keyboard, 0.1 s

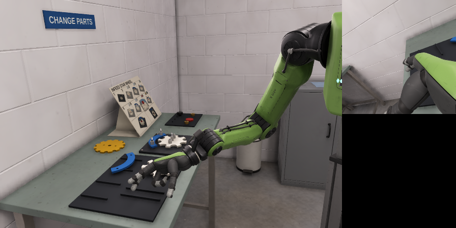R -68 411 644, -38 50 -78, -89 5 46, 96, tips 17 -5 124, 24 127 113, 4 120 123, -10 40 66. Base. Camera 512, -1 29 96, 100 5 0

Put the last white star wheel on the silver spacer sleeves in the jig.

> a5 w6 i2 e1 l1 index 0 -1 1
